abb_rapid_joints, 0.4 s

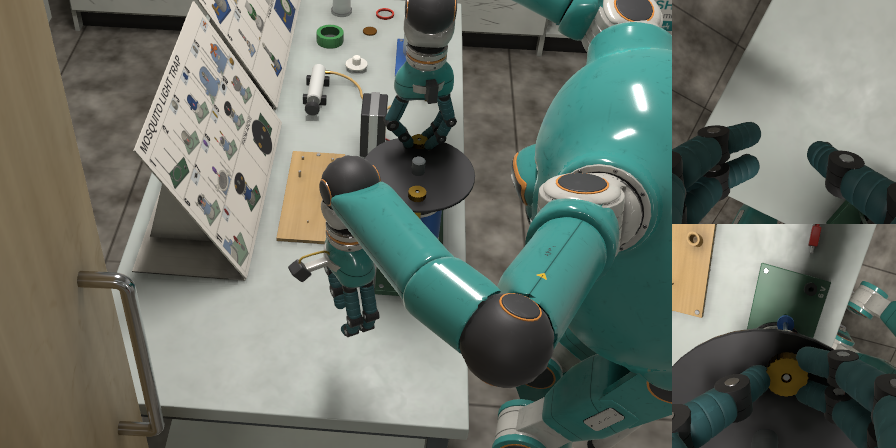R joints 125 39 -66 114 109 -96 -107, 342 22 213, 0 0 -100, -85 -52 0, 15, tips 0 -17 145, 12 16 146, -12 14 146. L joints 105 111 -74 132 -73 85 -2, 352 349 151, 0 0 -100, 68 -74 0, 30, tips 0 24 145, 12 -23 146, -12 -23 146. Torso joints 408. Base. Camera 102 1163 1140, 23 -68 -69, -95 -32 1
T_ROB_R: MoveAbsJ [124.9,39.2,-65.8,113.6,109.2,-95.7,-107.4], vmax, fine, tool0;
T_ROB_R: g_MoveTo 14.8;
T_ROB_R: Set_thumb [0.0,-16.9,144.6];
T_ROB_R: Set_index [11.5,15.8,146.0];
T_ROB_R: Set_middle [-11.5,14.3,145.9];
T_ROB_L: MoveAbsJ [104.5,110.9,-73.6,132.3,-72.9,84.7,-1.7], vmax, fine, tool0;
T_ROB_L: g_MoveTo 29.5;
T_ROB_L: Set_thumb [0.0,23.7,145.3];
T_ROB_L: Set_index [11.5,-22.7,146.5];
T_ROB_L: Set_middle [-11.5,-23.2,146.2];
Set_torso [407.9];
Set_base [0.0,0.0,0.0];

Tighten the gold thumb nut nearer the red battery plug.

T_ROB_R: MoveAbsJ [126.0,39.5,-64.9,112.5,110.6,-96.8,-106.7], vmax, fine, tool0;
T_ROB_R: g_MoveTo 21.1;
T_ROB_R: Set_thumb [0.0,-20.8,145.2];
T_ROB_R: Set_index [11.5,19.4,146.3];
T_ROB_R: Set_middle [-11.5,18.2,146.2];
T_ROB_L: g_MoveTo 29.6;
T_ROB_L: Set_thumb [0.0,23.6,145.2];
T_ROB_L: Set_index [11.5,-23.0,146.4];
T_ROB_L: Set_middle [-11.5,-23.3,146.1];
